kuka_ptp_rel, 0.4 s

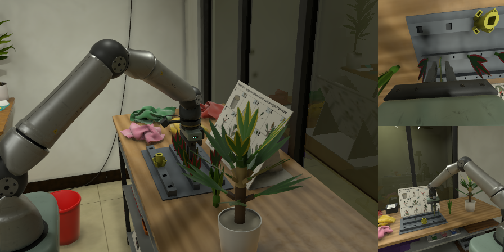R joints -19 46 12 81 -11 54 34, 584 275 89, 0 0 -100, 1 100 0, 20. Torso joints 505. Base. Camera 230 -918 703, 26 89 -37, 96 -29 -2

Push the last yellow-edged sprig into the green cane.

PTP_REL {A1 -0.01, A2 0.29, A3 -0.09, A4 0.20, A5 -0.04, A6 -0.47, A7 0.00}
